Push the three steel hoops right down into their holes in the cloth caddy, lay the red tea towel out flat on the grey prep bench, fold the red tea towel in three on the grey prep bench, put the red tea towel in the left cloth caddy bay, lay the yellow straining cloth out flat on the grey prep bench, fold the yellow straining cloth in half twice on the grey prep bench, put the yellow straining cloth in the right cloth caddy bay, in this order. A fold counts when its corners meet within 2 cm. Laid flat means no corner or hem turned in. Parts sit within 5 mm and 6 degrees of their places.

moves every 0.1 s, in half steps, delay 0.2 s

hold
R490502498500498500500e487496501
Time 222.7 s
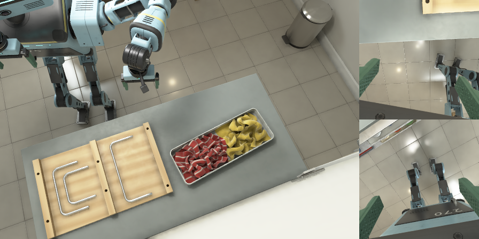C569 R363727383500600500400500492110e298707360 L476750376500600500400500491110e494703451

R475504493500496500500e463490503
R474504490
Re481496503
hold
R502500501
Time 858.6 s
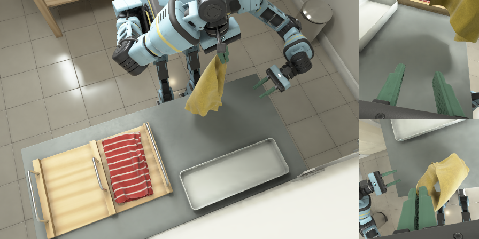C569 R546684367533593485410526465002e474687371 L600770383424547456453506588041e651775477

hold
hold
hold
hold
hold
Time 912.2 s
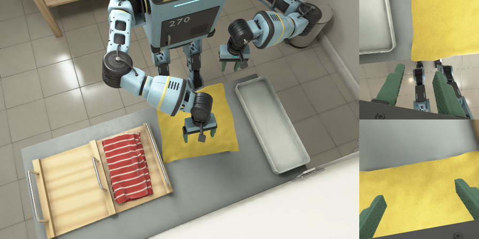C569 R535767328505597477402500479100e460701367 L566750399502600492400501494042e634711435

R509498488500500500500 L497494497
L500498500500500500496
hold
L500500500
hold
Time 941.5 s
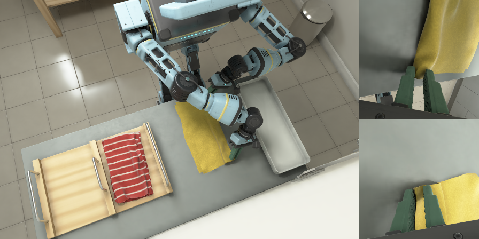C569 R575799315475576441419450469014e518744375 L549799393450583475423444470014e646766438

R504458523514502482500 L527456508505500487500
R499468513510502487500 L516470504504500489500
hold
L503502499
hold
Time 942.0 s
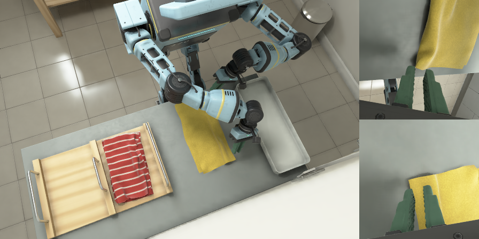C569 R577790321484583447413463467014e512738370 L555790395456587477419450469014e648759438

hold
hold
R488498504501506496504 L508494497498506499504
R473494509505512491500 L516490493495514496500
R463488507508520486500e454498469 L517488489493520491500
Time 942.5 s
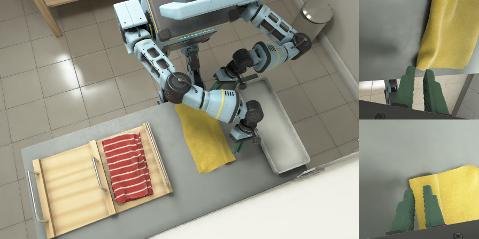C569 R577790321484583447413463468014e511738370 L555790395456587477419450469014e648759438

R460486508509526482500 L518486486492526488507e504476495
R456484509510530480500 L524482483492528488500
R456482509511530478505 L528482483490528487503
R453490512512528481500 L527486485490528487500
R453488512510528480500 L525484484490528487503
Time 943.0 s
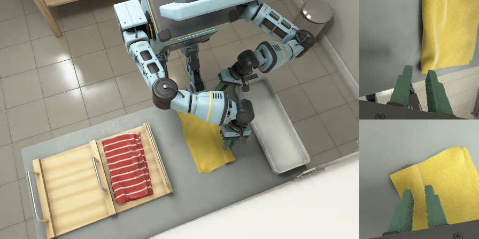C569 R566786323487589457403479486023e499736363 L561786391459589480410457491023e650754438

R453486510510530480500 L525484484490528487500
R453486510512530481505 L525484484490528487503
R455488511512528481500 L526482482490528487500
R455490511510528480500 L522484481492528488500
R456490513510530480500 L519488478491528490500
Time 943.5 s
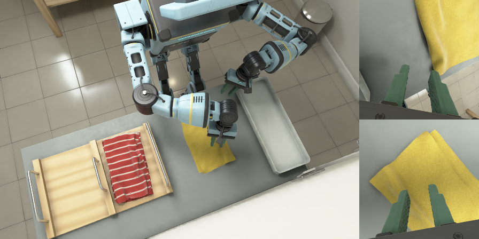C569 R555783326494594467401497510028e482736357 L567782387464591481407467517029e650750439

R457490516511530483504 L514492475491530490503
R458494514511532487500 L509498476493530491500
R457500511514534492500 L506500474494530493500
R457504511513532494500 L505502472494530493500
R458504514513532494503 L505504470492530493503e488492482
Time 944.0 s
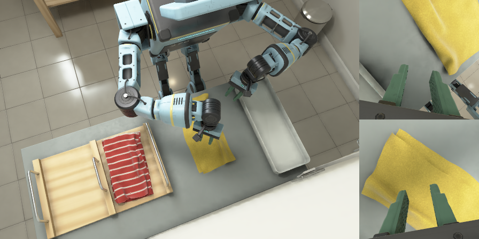C569 R542781330502598478409511541032e466739355 L572780381468593484415478548032e649748436

R458504514513534494500 L503506471492530493500
R458504514513534494500 L503504471492530493500
R460504515513534494500 L503504471492530493500
R461502513513534494500 L505504472494530493503
R461502513514534492500 L506504472495530492500
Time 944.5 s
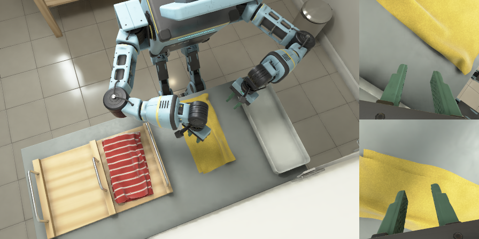C569 R530782334503599489428509568035e456741355 L573781373469594487431488571035e646747431

R463502513514532492504 L507504471493530491500
R464502514513532494500 L505502472492530493500
R468500511513532494500 L506502474494530493500
R470502510510526495500 L504502478496524494500
R474504507508520497500 L503502482495516496505
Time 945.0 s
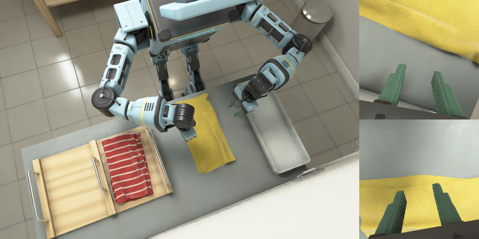C569 R520782337507600500453503588039e444744357 L575781365473596490454497589038e641747426

R485502505 L500500489496508499500
R496500500502502501504
L500500500500500500500
R502500501500500500497 L502500501500500500505
L500500500500500500505
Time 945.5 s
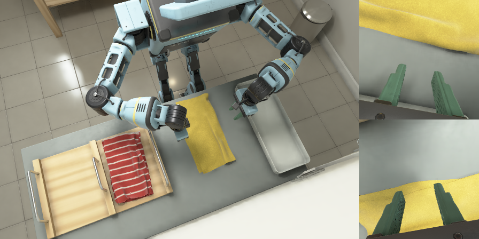C569 R515782338510599504464500593043e438745358 L575782362474596490464500593038e639746424

L500500500500500500497
hold
hold
R514506491501500498504 L498506484500500500504
R531510482502500494512 L494512466500500500512
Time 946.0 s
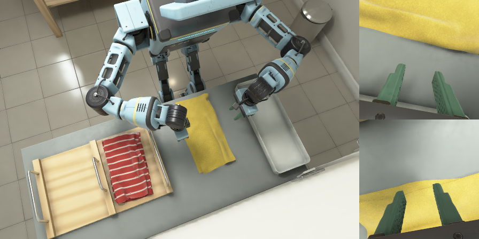C569 R516782339510599504464500593040e438745358 L575782362474596490464500593040e639746424

R541514473503500493500 L490516453
R545516468504500491508 L489516446499500502508
R550518466504500491500 L486516441
R553518463502500488508 L488516437497500501508e458496469
R555518463502500488500 L488514437
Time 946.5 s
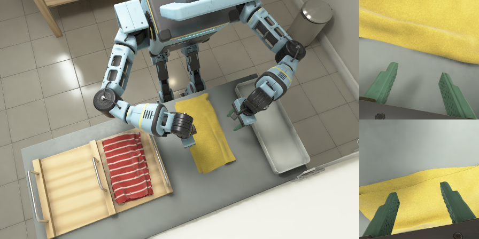C569 R524785333515599506464499593060e445747357 L573785352473596490464499593060e633747419

R554518465502500488509 L488514437499498502508
R551520468502500488500 L489518440
R544522470504500491503 L491524445497500501504
R535526475503500493500 L492530454497500501500
R529530481500500494500 L494536466
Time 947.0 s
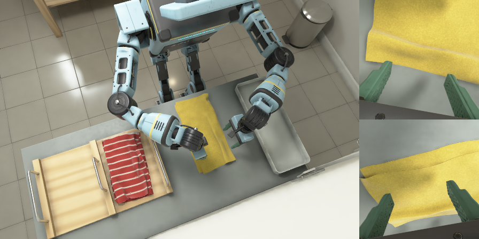C569 R539791323526596510464500593080e458751355 L570790334472595490464499593080e619747410

R517536489 L495536479
R508534495 L497532490
R504520500 L498518495
hold
R500500500 L500500500
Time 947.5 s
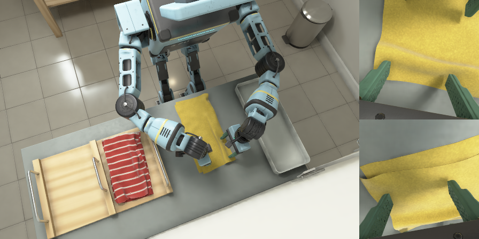C569 R545799319529595511464500593080e465754356 L568799327471595489464499593080e610751406

hold
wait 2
R499500497 L500506500
L500512500
R501504498 L500514500
R501506498 L498510499
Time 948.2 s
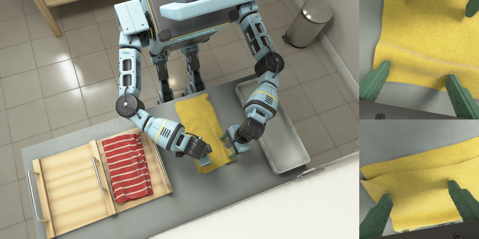C569 R545800319529595511464500593080e465755356 L568800327471595489464500593080e610751406

R501510498 L498506499
R501512498
hold
hold
R496500500
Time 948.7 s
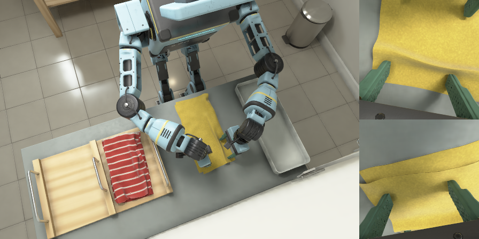C569 R545802318529595511464500593080e465756356 L568802327471595489464500593080e610752406

R492500499
R490500498
R487500499
R487502499
R489502500
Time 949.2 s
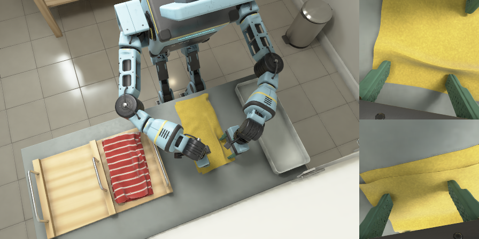C569 R544802318529595511464500593080e464756356 L568802327471595489464500593080e610752406

R494500500
hold
hold
R500494500
R500486500
R498474499 L500492500
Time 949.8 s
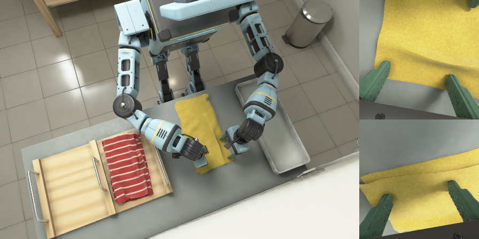C569 R541802318529595511464500593080e462756356 L568802327471595489464500593080e610752406

R497468503500500500490 L502482501
R494464510 L501468503
R492468521500500500490 L500460506499500502494
R488476532500500500500 L493466519e527484508
R484486541501500503482 L483480532499500504494
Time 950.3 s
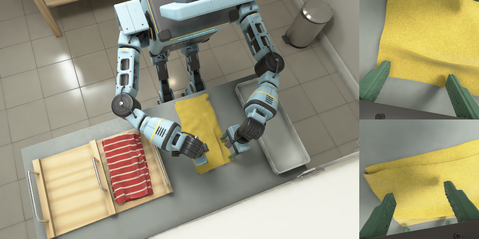C569 R540795319529595511464500593070e461753355 L568798327471595489464500593080e610751406

R480492550 L477482543497500507494
R478490556499500502487 L473480552496500511494
R474496563501500503500 L471486558498500510494
R472498566505498504494 L471490559500500506494
R468500571507498505500 L470498561500500504494
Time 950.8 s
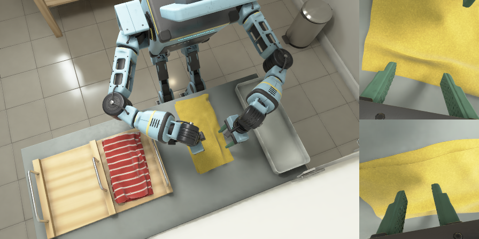C569 R536791331528596510464500593034e451753356 L564791337466593486464501593065e621750410

R469500574507498503494 L468500565499502504494e530508522
R471502575507498503500 L468500567498502506494
R473504571507498505494 L467500564500500506494
R473504571507498505500 L469504563500500504494
R473500571507498503494e473496509 L469502559499500504494
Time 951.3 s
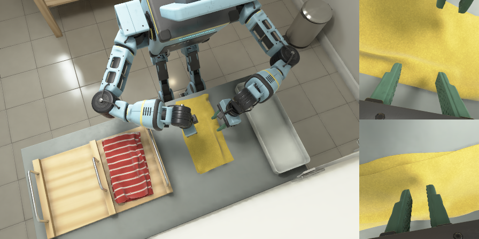C569 R529791348525596514463496593022e441754359 L556790352463591485464501593050e629753417

R472502573507496503500 L468502561499500504494
R473506571507496505497 L469502563500502504494e513504511
R476508568507498505500 L470506561500502504494
R475510563507498505495 L469510557499500504494
R479518560505498504500 L470518550499500504494
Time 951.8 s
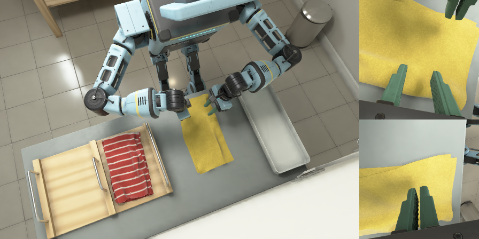C569 R520792370521596521461488592005e433755361 L547790371458589484464500593035e634756421

R484526554506498502500 L473524543501500503494
R489532539 L477528532502500501494
R493530523 L482526523500500500494
R496518511 L489516513500500500494
L496506505500502500494
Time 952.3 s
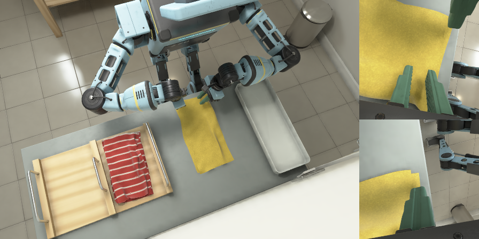C569 R515797385518595525461483590000e430758363 L539796384456588483464500593020e633761422

L500502500500500500495
R500500500 L500500500500500500497
L500500500500500500497
hold
R500502500 L500502500500500500497
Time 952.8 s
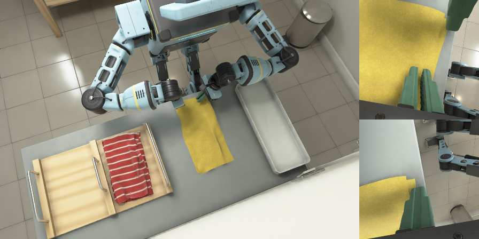C569 R515800387518595525460483590000e429760364 L538798386456588483464500593006e633762422

R499508502 L500506500
R499514502 L500510500
R498512499 L500512500
R499508497 L500512500
L500512500
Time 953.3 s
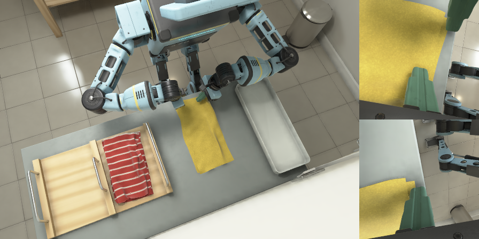C569 R514801387518595526460483590000e429760364 L538799386456588483464500593000e633763422

R500504500 L500512500
hold
L502502501
L504502501
L505502504
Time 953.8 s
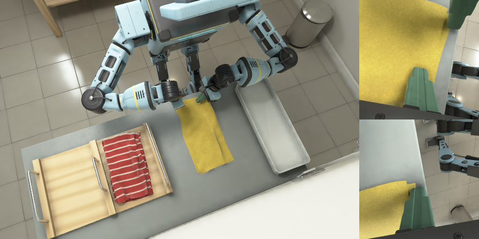C569 R514802387518595525460483590000e429761365 L538802386456588483464500593000e633765423

L506502507
L508502507
L510502506
L509500505
hold
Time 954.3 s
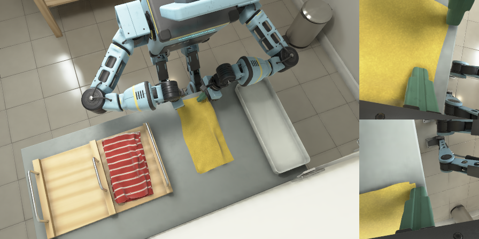C569 R514802387518595525460483590000e429761365 L539802387456588483464500593000e634765424

hold
L500502500
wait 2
L497492501
R498502499 L497480501
R500496500 L498468499
R499486502500500500514 L501460496500500500514e501470492
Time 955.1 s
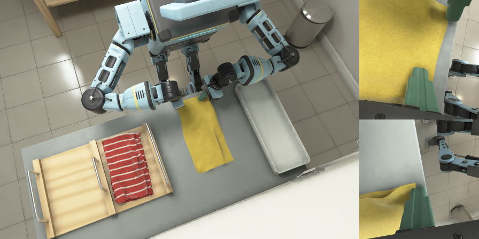C569 R514802387518595525460483590000e429761365 L540801388456588483464500593000e635764425

R497468503500500500510 L505458491501500498510
R493458502497500501515 L511460487501500496517
R499466485496502500500 L519472479502500494500
R507478460492502499510 L524482471503500493520
R509484437486504499500e505478493 L530488462504500491500
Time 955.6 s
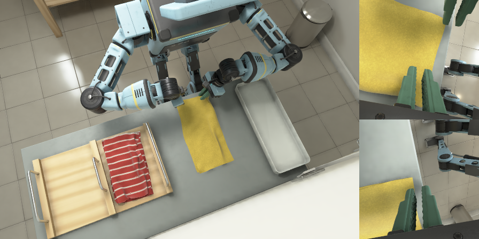C569 R513796387518595525461484590015e429758364 L541791386457589484464500593010e635757422

R511482423479506498507 L536490456505500487503
R511484416480504501500 L538494452505500487500
R514486413484502502504 L537496448504500489504
R515494411490502505500 L540502447504500491500
R514498413495500507504 L542504448504500491503
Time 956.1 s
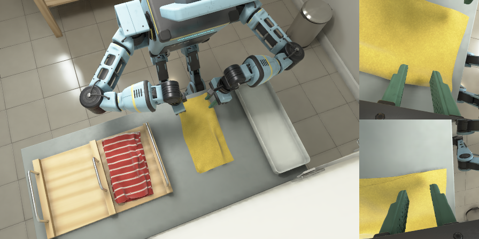C569 R516791372519597512464495593032e430753362 L548787377465593487464500593033e634752420

R514498420497500507500 L539506449504500491500e489482489
R513498428495500507500 L533506453502500490500
R513498439496500505500 L529504458501500492500
R510500452499500504500 L526504465502500494500
R506500474 L516502481
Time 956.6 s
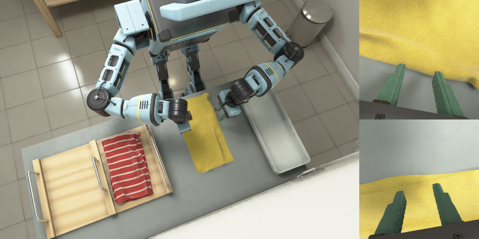C569 R519790349514599506464499593040e438751359 L559788363474596491464499593040e631748417

R501500492497500501505 L505500493499500497505
hold
hold
L500500500500498500497
R500502500500500500505
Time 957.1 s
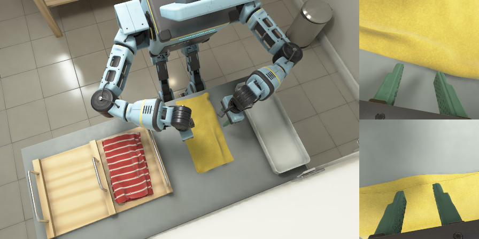C569 R521789341511599504464500593040e442750358 L563789357478597492464500593045e629747416

hold
R500500500500500500497
hold
hold
R509510504500508500500 L498512489501508496500
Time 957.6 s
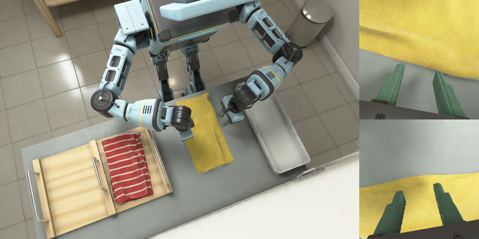C569 R521790341511599504464500593042e442750358 L563789357478597491464500593042e629747416

R518520505499512502500 L495522481503514493500
R519528505499508502500 L489532483504510491500
R518530505499504502504 L488534491504502489500
R511530504 L489532496504500491500
R507528503499500502497 L493526497500500494500
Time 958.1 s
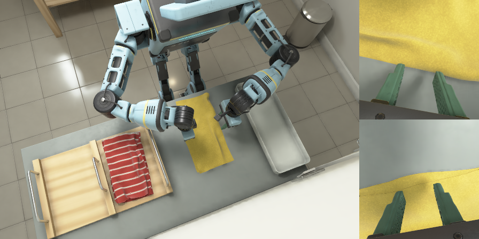C569 R524793342511599503470500595042e444752357 L562793354482598494470500595042e625748413

R504524501 L496520499
R502516501 L498514499
L500508500
hold
hold
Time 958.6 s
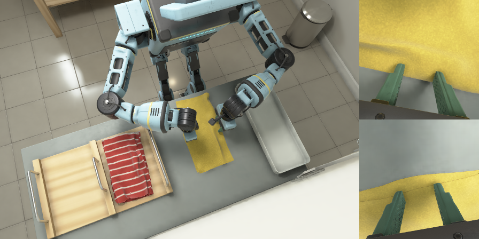C569 R526800342509600503470500595043e446755357 L560799353486599496470500595042e621750411

hold
R500506500 L504506501
R497514501 L507512503
R497516501 L506514502
R498512499 L502512501
L498508499
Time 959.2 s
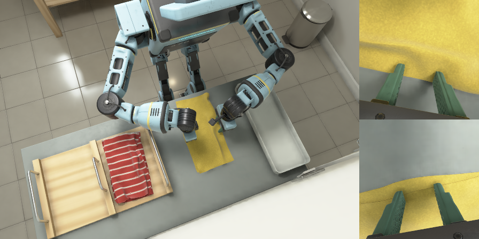C569 R526802343509600503470500595043e446756358 L561801354487599496470500595042e622751412

hold
hold
R500504500500500500495 L500502500500500500496
hold
hold
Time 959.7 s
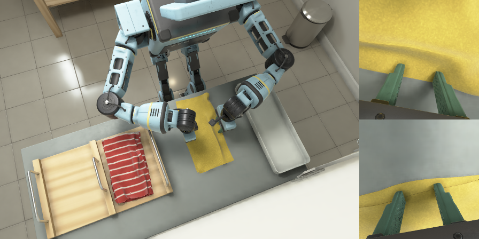C569 R525803343509600503470500595043e445757358 L561803354486599496470500595042e622752412

hold
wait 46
R501504498500500500495 L501500498500500500494
hold
hold
hold
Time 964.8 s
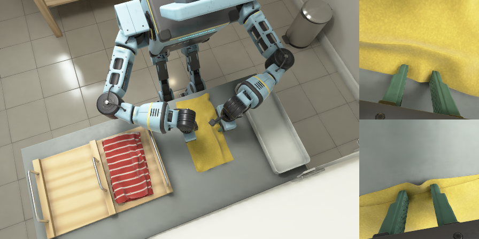C569 R526803343509600503470500595033e446757358 L561803354487599496470500595032e622752412

R500504500500500500495 L500502500500500500496
hold
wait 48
R500504500500500500494 L500502500500500500494
hold
hold
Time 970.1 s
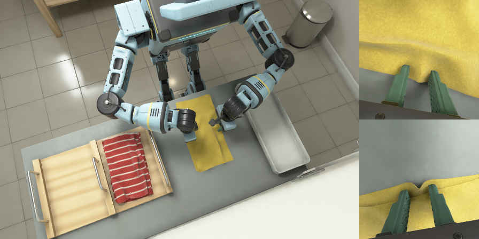C569 R526803343509600503470500595028e446757358 L561803354487599496470500595028e622752412

hold
R498504499500500500495 L501500498500500500495
hold
hold
hold
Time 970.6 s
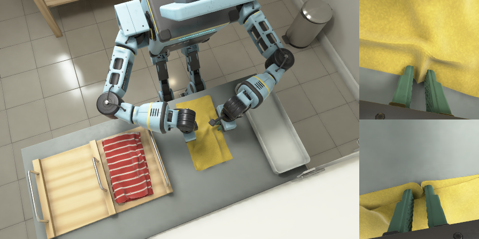C569 R525803343510600503470500595018e445757358 L561803354487599496470500595017e622752412

R500504500500500500495 L500502500500500500495
hold
hold
hold
R500504500501500503496 L500500500500500500497
hold
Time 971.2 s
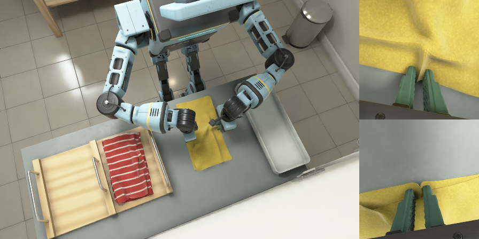C569 R525803343510599503470500595013e445757358 L561803354487599496470500595012e622752412

R501504498500500500500 L501500498500500500497
hold
L498500499500500500505
hold
L500502500
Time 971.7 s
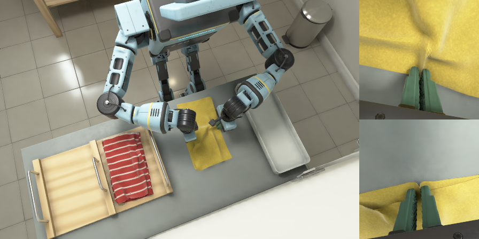C569 R526803343509600503470500595009e446757358 L561803354487599496470500595004e622752412

R498504499500500500497
hold
L500500500500500500497
R500504500500500500504
hold
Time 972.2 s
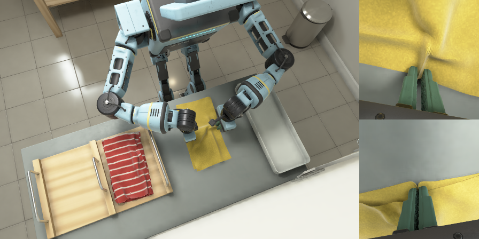C569 R525803343509600503470500595002e446757358 L561803354486599496470500595008e622752412

hold
R500504500500500500495 L501500498500500500497
hold
hold
L500500500500500500504
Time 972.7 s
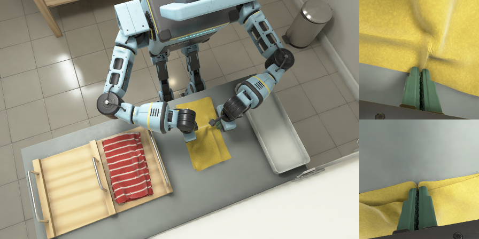C569 R525803343509600503470500595002e446757358 L561803354486599496470500595002e622752412

hold
hold
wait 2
R498500499 L500496500
R498496499 L500492500
R500490500 L500488500
